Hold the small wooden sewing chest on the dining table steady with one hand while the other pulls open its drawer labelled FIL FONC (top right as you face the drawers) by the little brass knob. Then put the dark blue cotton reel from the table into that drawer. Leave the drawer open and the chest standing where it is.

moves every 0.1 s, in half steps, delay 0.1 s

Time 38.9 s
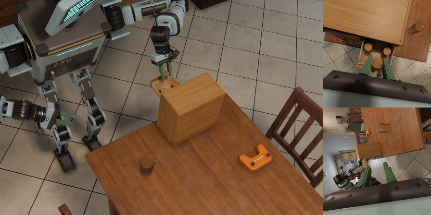C552 R432847499588544517461588474035e307813496 L531844566522592468417501445027e543804656

hold
L500506500
L500514500
L500522502
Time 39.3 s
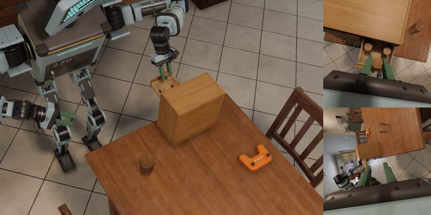C552 R432847499588544517461588474035e307813496 L531844566522592468417501445027e543804656

L500526502
L500528502
L500530500
L500528500
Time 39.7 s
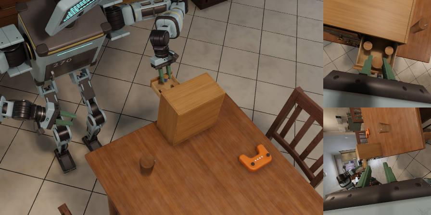C552 R432847499588544517461588474035e307813496 L531850567522592468417501445027e543806657

L498526500
L498522500
L500522498
L502518498
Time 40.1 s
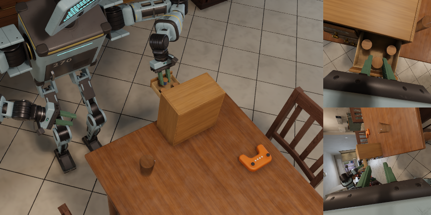C552 R432847499588544517461588474035e307813496 L531856567522592468417501445027e543807657

L502514500
L500508500
L500506498
hold
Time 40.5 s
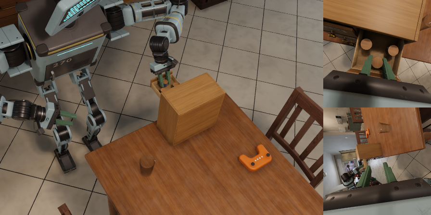C552 R432847499588544517461588474035e307813496 L531858567522592468417501445027e543808657

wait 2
L500502502
L500504502500500502512
hold
L500502500500500500500
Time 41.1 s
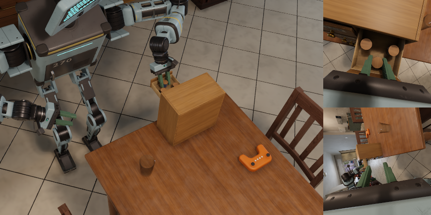C552 R432847499588544517461588474035e307813496 L531859567521592468417500445027e543809657

hold
L498498500
L498492500
L500482500
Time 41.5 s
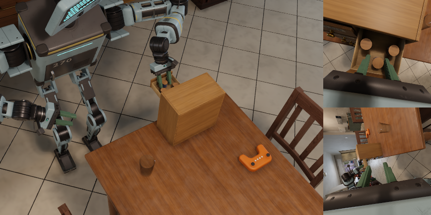C552 R432847499588544517461588474035e307814496 L531859567521592468417500445039e543809657

L500470502
L498460502
L498450504
L499442506
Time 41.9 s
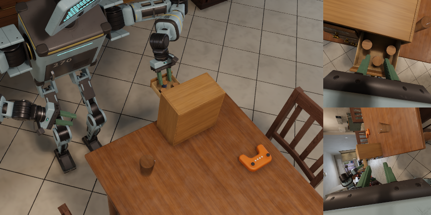C552 R432847499588544517461588474035e307813496 L530852567521592468417500445039e543807658

L499432506e496476500
L497426506
L495426507
L497430508
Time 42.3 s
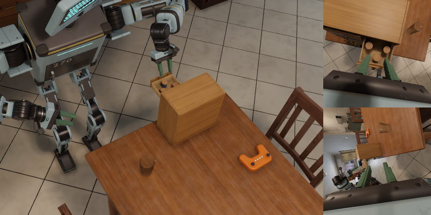C552 R432847499588544517461588474035e307814496 L530836568521592468416500445039e542802657

L500442504
L498458502
L498476500
hold
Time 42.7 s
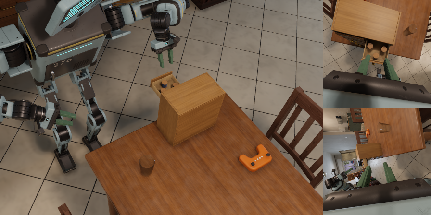C552 R432847499588544517461588474035e307814496 L529825569521592468416500445039e542799656

hold
hold
hold
hold
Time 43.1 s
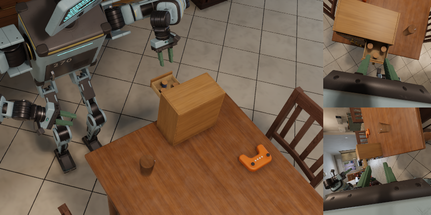C552 R432847499588544517461588474035e307814496 L529825569521592468417500445039e542799656

hold
hold
hold
hold
